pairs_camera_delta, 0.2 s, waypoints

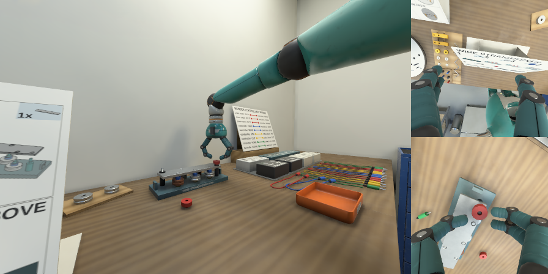R 45 91 569, 1 100 3, 90 1 -43, 36, tips 0 -27 130, 12 26 131, -12 26 131. L -464 -178 1, 0 100 4, 75 -2 66, 126, tips 0 75 145, 12 -74 147, -12 -74 147. Base. Head -41 2. Camera 199, 0 -100 -4

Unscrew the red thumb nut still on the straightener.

R: position x=+0 y=+17 z=+1 rotation rx=+0.0 ry=+4.5 rz=+0.2 grip=+1 thumb thumb_x=+0 thumb_y=-1 thumb_z=+0 index index_x=+0 index_y=+0 index_z=+0 middle middle_x=+0 middle_y=+0 middle_z=+0 | L: position x=+0 y=+0 z=+0 | base forward=+0 left=+0 turn_left=+0.0 | head pan=+0.1 tilt=+0.0
